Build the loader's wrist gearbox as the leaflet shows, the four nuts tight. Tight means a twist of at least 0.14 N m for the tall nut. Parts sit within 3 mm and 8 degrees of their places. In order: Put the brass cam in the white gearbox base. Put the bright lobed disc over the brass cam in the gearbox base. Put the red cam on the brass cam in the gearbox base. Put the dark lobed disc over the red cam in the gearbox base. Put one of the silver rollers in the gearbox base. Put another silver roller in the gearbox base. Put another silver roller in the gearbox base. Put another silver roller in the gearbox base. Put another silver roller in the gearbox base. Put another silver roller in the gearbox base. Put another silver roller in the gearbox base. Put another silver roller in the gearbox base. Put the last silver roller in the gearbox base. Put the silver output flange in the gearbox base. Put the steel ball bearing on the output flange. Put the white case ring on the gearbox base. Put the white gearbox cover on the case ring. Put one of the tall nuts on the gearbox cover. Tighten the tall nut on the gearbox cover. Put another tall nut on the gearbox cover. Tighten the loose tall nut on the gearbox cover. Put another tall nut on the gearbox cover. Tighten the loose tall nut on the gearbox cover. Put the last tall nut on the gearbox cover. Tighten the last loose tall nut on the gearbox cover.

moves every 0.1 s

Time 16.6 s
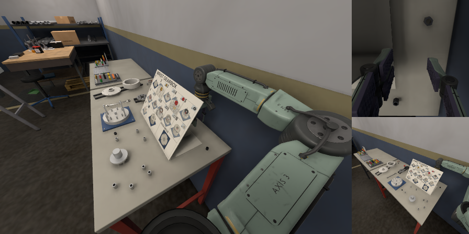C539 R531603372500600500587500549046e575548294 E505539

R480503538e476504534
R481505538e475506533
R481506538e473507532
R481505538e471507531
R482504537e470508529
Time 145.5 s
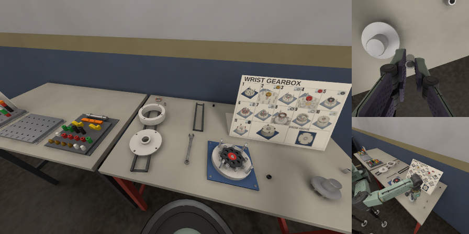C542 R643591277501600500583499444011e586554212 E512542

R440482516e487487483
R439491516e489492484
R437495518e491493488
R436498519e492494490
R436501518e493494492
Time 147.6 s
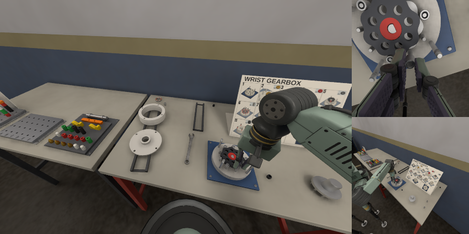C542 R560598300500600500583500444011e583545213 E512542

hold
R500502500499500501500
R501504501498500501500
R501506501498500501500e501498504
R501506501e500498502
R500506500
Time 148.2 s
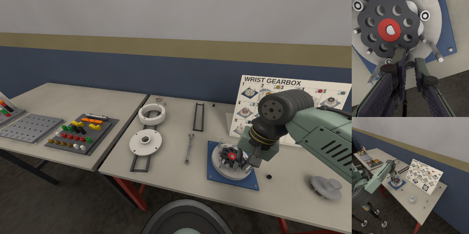C542 R560600300499600498582500443011e584544214 E512542

R500506500
R501506500
R501506500
R501506500
R500506500501500500500
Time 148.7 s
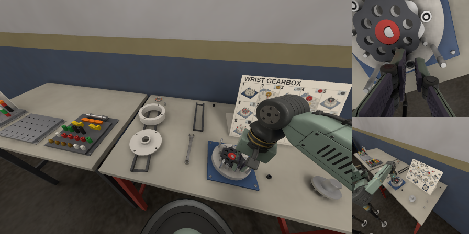C542 R560603300499600498583500444011e585546214 E512542

R500505500
hold
hold
hold
R501500500500500500514
R501500500500500500506
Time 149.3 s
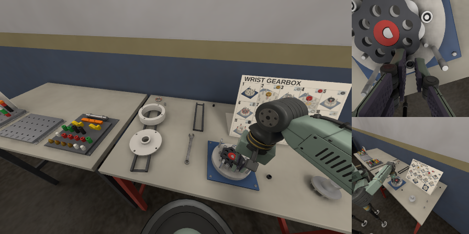C542 R560604300498600499583501444012e585547214 E512542

hold
hold
R499497500
R499493500
R500484500
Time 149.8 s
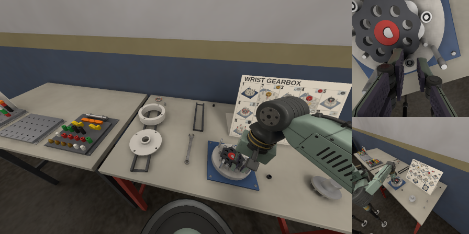C542 R560603300499600499583501444017e584546214 E512542

R500474500e495488500
R505472500
R514480500
R530489500
R547494500e501508495
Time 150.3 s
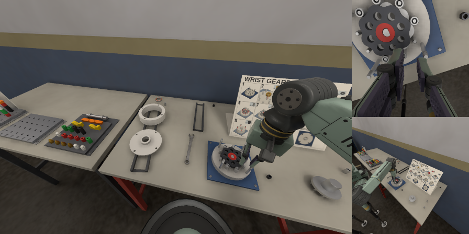C542 R567592300499600499583501444018e583544213 E512542

R558496501e503509498
R565496502500500499500e505509502
R568498503e507509506
R569500502e507508509
R570502501e508508512
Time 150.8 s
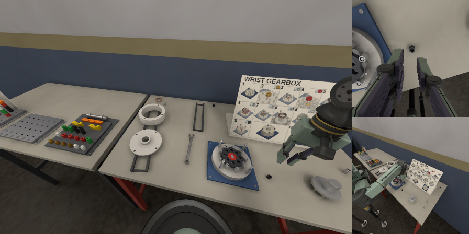C542 R599591301498600499583501444017e586549214 E512542

R569504502e509508516
R570504502501500498500e509507519
R571503502e510506525
R571505500e510506529
R569509499e510508532
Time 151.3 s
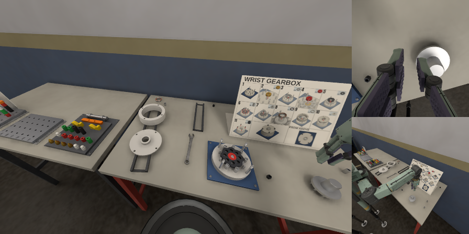C542 R631592301498600500583502444017e591553226 E512542

R568515500e510510538
R567521503e509513546
R561524504e506514551
R552524504
R539520503500500497500
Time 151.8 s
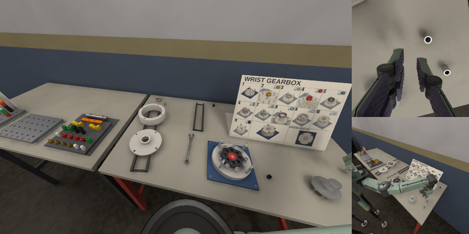C542 R667602302497600500582502444017e595559252 E512542

R524514503
R513506502
R505501502
hold
hold
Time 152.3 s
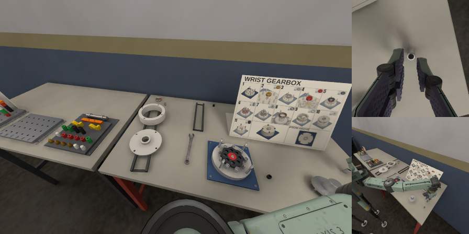C542 R673606302500600500583500444018e594561261 E512542

R501504501500500500509
R500509501
R500513500
R500514499
R500512499
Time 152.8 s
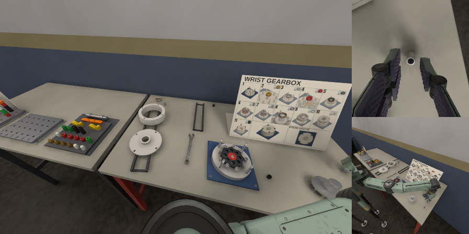C542 R673610302500600500582500443026e595564260 E512542

R500509501
hold
R500502501
hold
hold
R500500500500500500473
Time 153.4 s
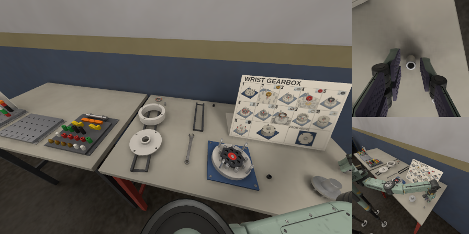C542 R673613303500600500583500444027e595565259 E512542

hold
hold
hold
hold
hold
